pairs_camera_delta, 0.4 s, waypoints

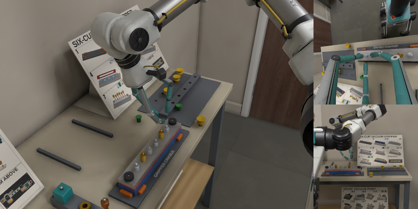R 16 26 857, 39 64 66, -82 57 -6, 28, tips 0 -15 197, 20 11 199, -20 11 199. Base. Camera 659, -2 -81 -59

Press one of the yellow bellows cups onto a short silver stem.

position x=+64 y=-14 z=+52 rotation rx=-0.2 ry=+21.5 rz=+27.8 grip=+14 thumb thumb_x=+0 thumb_y=-13 thumb_z=+3 index index_x=+3 index_y=+2 index_z=+0 middle middle_x=-3 middle_y=+2 middle_z=+0 | base forward=+0 left=+0 turn_left=+0.0
